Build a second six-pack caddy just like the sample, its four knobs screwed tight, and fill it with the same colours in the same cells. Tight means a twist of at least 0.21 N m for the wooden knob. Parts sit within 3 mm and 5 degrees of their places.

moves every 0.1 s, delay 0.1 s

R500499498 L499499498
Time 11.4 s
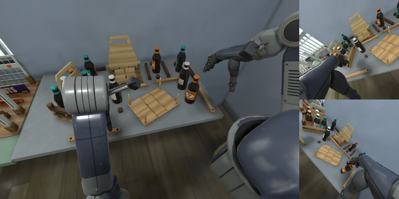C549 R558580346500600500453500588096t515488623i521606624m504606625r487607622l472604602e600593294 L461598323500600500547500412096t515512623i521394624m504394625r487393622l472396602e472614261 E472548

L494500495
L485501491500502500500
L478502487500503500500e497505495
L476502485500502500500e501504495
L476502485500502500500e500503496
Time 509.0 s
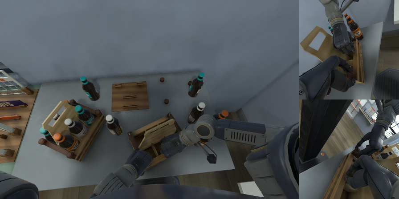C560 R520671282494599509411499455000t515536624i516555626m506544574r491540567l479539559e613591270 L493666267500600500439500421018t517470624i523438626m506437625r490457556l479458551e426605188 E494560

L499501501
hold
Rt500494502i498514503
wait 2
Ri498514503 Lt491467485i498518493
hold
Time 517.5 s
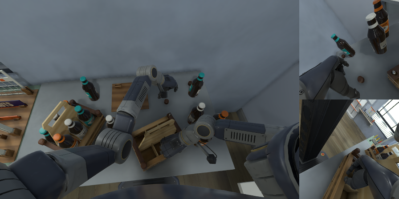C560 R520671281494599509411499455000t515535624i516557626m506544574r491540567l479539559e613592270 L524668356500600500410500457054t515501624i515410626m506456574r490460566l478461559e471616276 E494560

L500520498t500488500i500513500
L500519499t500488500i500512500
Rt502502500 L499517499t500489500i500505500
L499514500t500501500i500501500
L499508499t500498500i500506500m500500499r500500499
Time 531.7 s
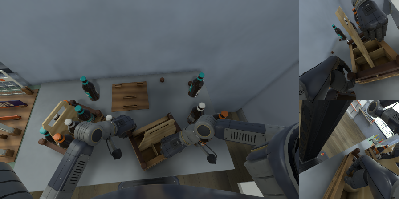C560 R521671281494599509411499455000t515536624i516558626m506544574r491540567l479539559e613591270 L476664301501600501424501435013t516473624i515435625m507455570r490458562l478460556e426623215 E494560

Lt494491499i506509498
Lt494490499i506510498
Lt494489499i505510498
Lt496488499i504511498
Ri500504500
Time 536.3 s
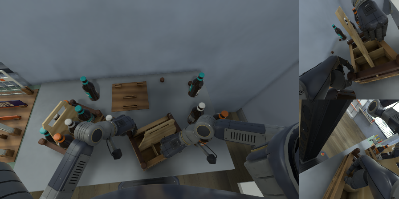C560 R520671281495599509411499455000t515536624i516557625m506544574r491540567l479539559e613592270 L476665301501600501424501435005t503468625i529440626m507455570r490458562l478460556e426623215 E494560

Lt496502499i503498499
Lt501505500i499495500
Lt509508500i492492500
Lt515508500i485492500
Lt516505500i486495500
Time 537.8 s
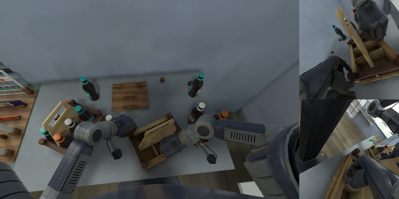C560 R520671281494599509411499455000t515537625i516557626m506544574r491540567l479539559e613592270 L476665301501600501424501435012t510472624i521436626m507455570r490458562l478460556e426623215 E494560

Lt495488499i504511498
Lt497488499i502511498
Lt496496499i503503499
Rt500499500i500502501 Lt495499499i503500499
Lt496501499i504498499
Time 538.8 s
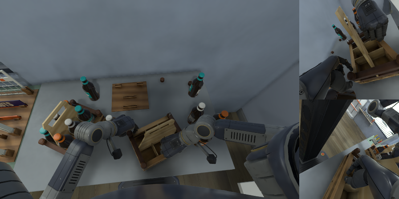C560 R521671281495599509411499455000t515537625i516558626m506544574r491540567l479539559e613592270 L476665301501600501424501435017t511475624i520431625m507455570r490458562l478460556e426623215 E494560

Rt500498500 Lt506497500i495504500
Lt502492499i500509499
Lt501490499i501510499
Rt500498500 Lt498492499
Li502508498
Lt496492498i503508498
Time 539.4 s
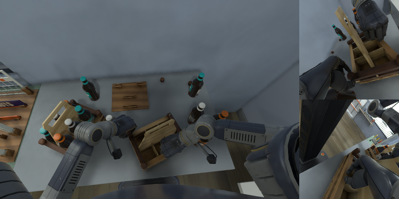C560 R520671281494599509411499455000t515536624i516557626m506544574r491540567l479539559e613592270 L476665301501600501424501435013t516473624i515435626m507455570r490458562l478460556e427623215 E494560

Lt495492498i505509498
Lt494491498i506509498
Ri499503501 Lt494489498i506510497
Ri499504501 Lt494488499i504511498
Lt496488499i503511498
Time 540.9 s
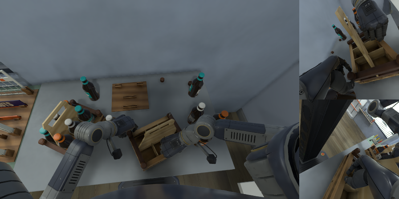C560 R520671281494599509411499455000t515537624i516557626m506544574r491540567l479539559e613592270 L476665301501600501424501435018t514476624i518431625m507455570r490458562l478460556e426623215 E494560

R503509501 Lt501490499i501510499
Lt499492499i501509499
Lt498492498i501508498
Ri500505501 Lt497492498i503508498
Lt495492498i504509498
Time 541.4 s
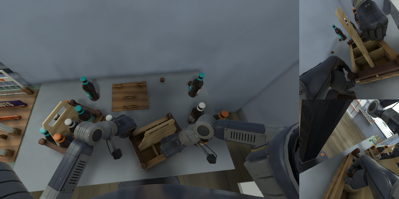C560 R520671281494599509411499455000t515536624i516557625m506544574r491540567l479539559e613592270 L476665301501600501424501435013t516473624i515435626m507455570r490458562l478460556e426623215 E494560

Lt494491499i506509498
Rt500499501 Lt493490499i505510498
Ri499504501 Lt494489499i505511498
Lt496488498i504511497
Ri499504501 Lt498488498i502511497
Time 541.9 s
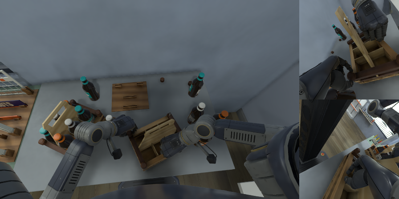C560 R520671281494599509411499455000t515537624i516558625m506544574r491540567l479539559e613592270 L476665301501600501424501435010t507471625i524437626m507455570r490458562l478460556e426623215 E494560

Lt496496499i503503499
L500500500t495500500i503499500
Rt501498501 Lt495501500i503498500
Lt500504500i500496500
Ri499503501 Lt507507500i493493500
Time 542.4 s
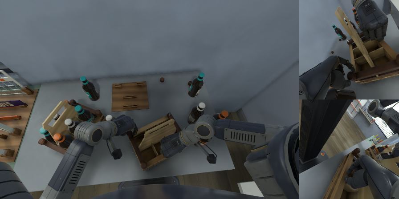C560 R521671281495599509411499455000t515537624i516558625m506544574r491540567l479539559e613592270 L476665301501600501424501435006t498468624i532439625m507455570r490458562l478460556e426623215 E494560

Lt515508500i486492500
Rt501497501 Lt517506500i485494500
Lt511501500i490500500
Rt501497501 Lt505496499i496505499
Lt501491499i500510499
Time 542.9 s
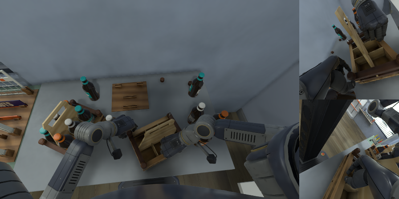C560 R521671281495599509411499455000t515537624i516558625m506544574r491540567l479539559e613592270 L476665301501600501424501435017t517476624i515432625m507455570r490458562l478460556e426623215 E494560

Lt500491499i501510499
Rt501496501 Lt498492499
Ri499502501 Lt497492498i502508498
Lt496492498i504508498
Lt495491498i506509497
Lt493490498i506510497
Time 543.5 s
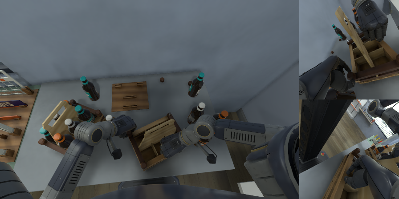C560 R520671281494599509411499455000t515537624i516557626m506544574r491540567l479539559e613592271 L476665301501600501424501435013t515472624i516435626m507455570r490458562l478460556e426623215 E494560

Lt494489499i506510498
Lt495489499i504511498
Lt497488499i502511498
Li500510498
Ri499504501 Lt496499500i503501500
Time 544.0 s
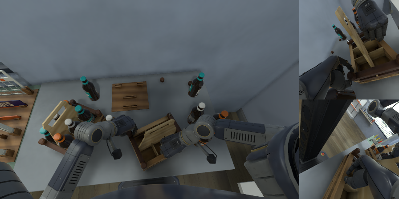C560 R520671281494599509411499455000t515536624i516557626m506544574r491540567l479539559e613592271 L476665301501600501424501435005t503467624i528440626m507455570r490458562l478460556e426623215 E494560

Lt495502499i504499499
Lt497503499i502497499
Lt504506500i497494500
Lt512508500i489492500
Lt517507500i485493500
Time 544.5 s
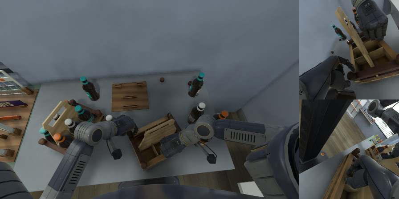C560 R520671281494599509411499455000t515536624i516557626m506544574r491540567l479539559e613592270 L476665301501600501424501435011t501471624i529436625m507455570r490458562l478460556e426623215 E494560

Lt514503500i488498500
Lt508498500i494503500
Rt501496501 Lt503493499i499508499
Rt502496500 Lt500490499i500510499
Lt498492499i501509499
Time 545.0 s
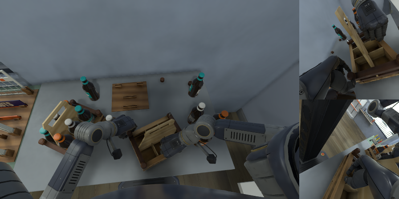C560 R520671281494599509411499455000t515536624i516557626m506544574r491540567l479539559e613592270 L476665301501600501424501435014t517474624i515434625m507455570r490458562l478460556e426623215 E494560

Ri499505501 Li501508498
Lt498493498i502508498
Rt501498501 Lt497493498i502508498
Lt496492498i503508498
Rt501499501i499506501 Lt496492498i504508498
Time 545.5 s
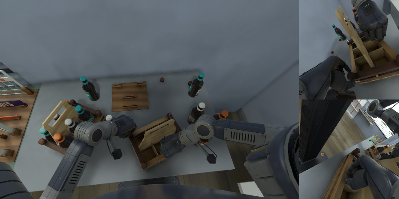C560 R520671281494599509411499455000t515535624i516557625m506544574r491540567l479539559e613592270 L476665301501600501424501435013t516473624i516435626m507455570r490458562l478460556e426623215 E494560

Lt496492498
Li503509498
Lt498491499
Lt497500500i502500499
Lt497503500i502497500
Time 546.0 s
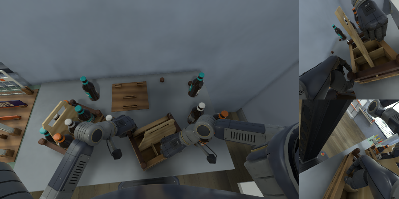C560 R520671281494599509411499455000t515536624i516558625m506544574r491540567l479539559e613592270 L476665301501600501424501435012t511472624i521436626m507455570r490458562l478460556e426623215 E494560

Rt500498501i499504501 Lt497504500i501496500
L500500500t501503500i499497500
Lt504503500i495498500
Lt508502500i493499500
Ri499503501 Lt508501500i494499500
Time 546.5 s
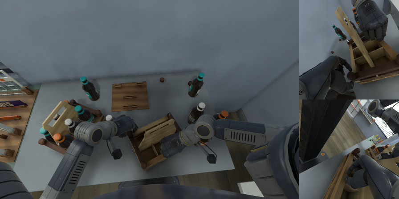C560 R521671282495599509411499455000t515537624i516558625m506544574r491540567l479539559e613592270 L476665301501600501424501435018t510476624i521432625m507455570r490458562l478460556e426623215 E494560

Lt505497499i497502499
Rt500498501 Lt502493499i500507499
Lt500490499i501510499
Lt498491499i501509499
Ri499502501
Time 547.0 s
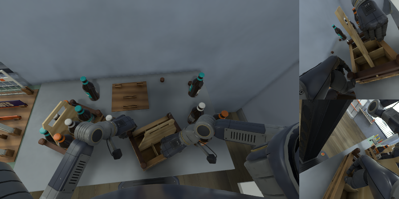C560 R521671281495599509411499455000t515537624i516558625m506544574r491540567l479539559e613592270 L476665301501600501424501435013t517473624i515434625m507455570r490458562l478460556e426623215 E494560

Li501508498
Ri500502501 Lt498493498
hold
Lt498493498i502508498
hold
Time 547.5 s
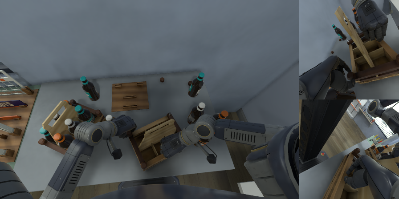C560 R520671282495599509411499455000t515537625i516558626m506544574r491540567l479539559e613592270 L476665301501600501424501435013t516473624i515435625m507455570r490458562l478460556e426623215 E494560

Rt500497501 Lt498493498i502508498
hold
Lt499500500i501501500
Lt499502500i501498500
Lt499504500i501496500
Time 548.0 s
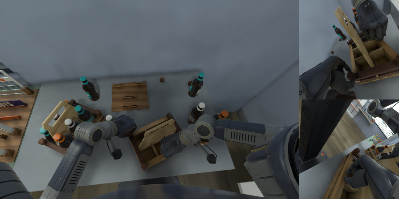C560 R520671282495599509411499455000t515537625i516558626m506544574r491540567l479539559e613592270 L476665301501600501424501435014t515473624i517434626m507455570r490458562l478460556e426623215 E494560

Li500497499
Lt501502500i498498500
Rt499497500 Lt503501500i497499500
hold
Lt503499500i499502500
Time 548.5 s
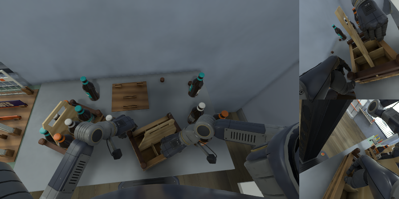C560 R521671281495599509411499455000t515537625i516558626m506544574r491540567l479539559e613592270 L476665301501600501424501435019t515477624i516430625m507455570r490458562l478460556e426623215 E494560

Lt501495499i500505499
Ri499503501 Lt501491499i501509499
Lt500490499i501510499
Lt498492499
Li501508498
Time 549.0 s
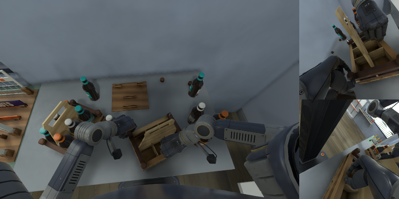C560 R520671281494599509411499455000t515535624i516557626m506544574r491540567l479539559e613592270 L476665301501600501424501435013t518472624i515435626m507455570r490458562l478460556e426623215 E494560

Rt499499501
hold
Ri499504501
Lt498493498
hold
Li502508498
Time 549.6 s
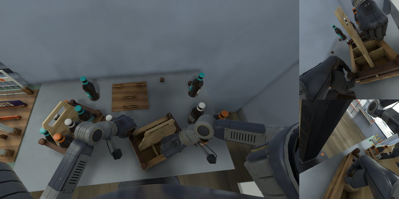C560 R520671281494599509411499455000t515536625i516557626m506544574r491540567l479539559e613592270 L476665301501600501424501435013t516472624i515435625m507455570r490458562l478460556e426623215 E494560

hold
Lt500501500i501499500
Ri499504500 Lt500504500i500496500
Lt500504500
Rt498498500 Li499497500
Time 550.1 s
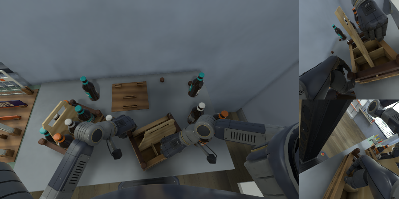C560 R521671282495599509411499455000t515537624i516558625m506544574r491540567l479539559e613592270 L476665301501600501424501435017t516476624i516432625m507455570r490458562l478460556e426623215 E494560

Lt501501500
Ri500502500 Lt502501500i499499500
Lt502499500i499501500
Ri500501501 Lt501497500i500504500
R502509500 Lt500493499i500508499
Rt499497501 Lt500490499i501510499
Lt498492499i501509498
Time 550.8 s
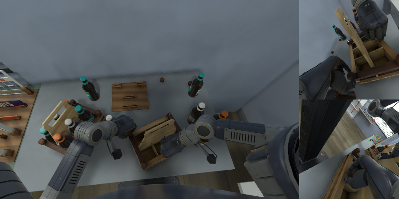C560 R520671281495599509411499455000t515536624i516558625m506544574r491540567l479539559e613592270 L476665301501600501424501435015t517474624i515434625m507455570r490458562l478460556e426623215 E494560

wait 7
Ri500501501 Lt498493498
Lt500493498i501507498
Lt500498499i501502499
Lt500503500i500497500
Rt498499501 Lt500505500i500496500
Rt498499500
Ri499503500
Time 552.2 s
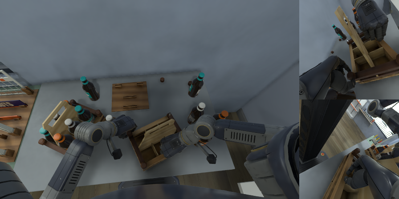C560 R520671281494599509411499455000t515536625i516557626m506544574r491540567l479539559e613592270 L476665301501600501424501435016t516475624i515433625m507455570r490458562l478460556e426623215 E494560

Lt499501500
hold
Lm500500501
Rt498499501 Lt499499500i500499500m499501504r500502503l500500502
hold
Ri500502501 Lt500498500i500503500m499501503r500502504l500501503
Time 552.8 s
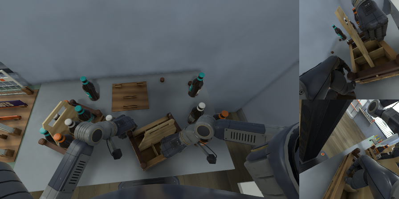C560 R520671281495599509411499455000t515536624i516558625m506544574r491540567l479539559e613592270 L476665301501600501424501435020t515477624i515431625m507455571r490458562l478460557e426623215 E494560

Lt500496500i500505500
Lm500500501
Ri500501501 Lt500497501i500505500
Rt499498500 Lt500500501i500503500
Lt501489497i502513496m500500499r500500499l501500499
R503509501 Lt502474491i504526490m500500497r500500497l501500497
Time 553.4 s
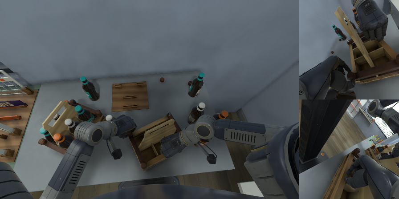C560 R520671281494599509411499455000t515536625i516557626m506544574r491540567l479539559e613592270 L476665301501600501424501435014t515474625i515435626m506456574r491460566l478461559e426623215 E494560

Lt504464483i507536481
Lt504465484i507535482m500500497r500500497
Lt504464483i508536481m500500497r500500497l500500498
Ri500503500 Lt504464484m500500497l500500498
Lm500500497r500500497l500500498
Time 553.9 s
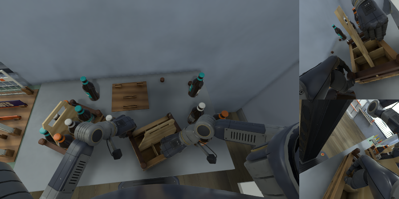C560 R520671281494599509411499455000t515536624i516557626m506544574r491540567l479539559e613592270 L476665301501600501424501435010t516471624i515437625m506456569r491460561l479461555e426623215 E494560

Lm500500497r499500497l500499498
hold
Lm500500497r500499498l500499498
hold
hold
Lm500499498r500499499l500499499
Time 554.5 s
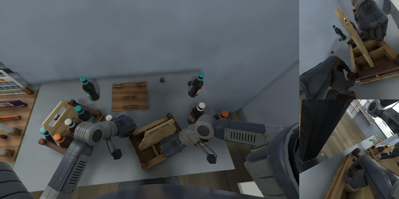C560 R521671281494599509411499455000t515537624i516558625m506544574r491540567l479539559e613592270 L476665301501600501424501435010t516471624i515437625m506455563r491459557l478459552e426623215 E494560

hold
hold
Lr499499499l500500499
hold
hold
hold
hold
hold
Ri500501501
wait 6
Rt499500501
hold
hold
hold
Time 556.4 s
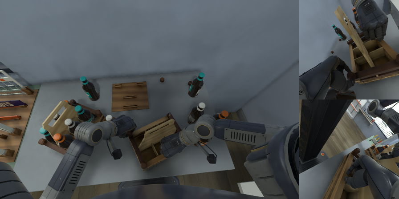C560 R521671281494599509411499455000t515537625i516558626m506544574r491540567l479539559e613591270 L476665301501600501424501435010t516471624i515437625m506455563r490458556l478458551e426623215 E494560

Rt499498500
hold
Ri499501500 L500499500500502500500
Rt499498500 L500499500500503500500
L500499499500504501500
L500499499500504501500
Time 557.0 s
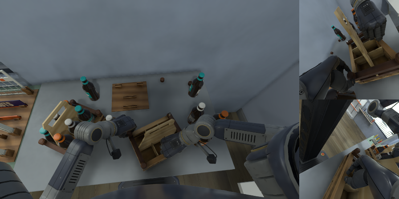C560 R521671281494599509411499455000t515536624i516557626m506544574r491540567l479539559e613592270 L476665301500600501422501438010t516471624i515437625m506455563r490458556l478458551e427624216 E494560

L500499500500504500500
L500499500499504500500
L500499499499504500500
L500499499500504500500
L500499499500504500500
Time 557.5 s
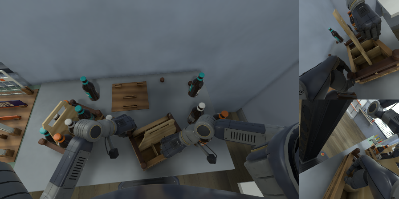C560 R520671281494599509411499455000t515536624i516557625m506544574r491540567l479539559e613592270 L476665301501600501417501444010t516471624i515437625m506455563r490458556l478458551e428624217 E494560

L500499499500504500500
L500499500500504500500
L500499500500504500500
L500499499500504501500
L500499499500503501500
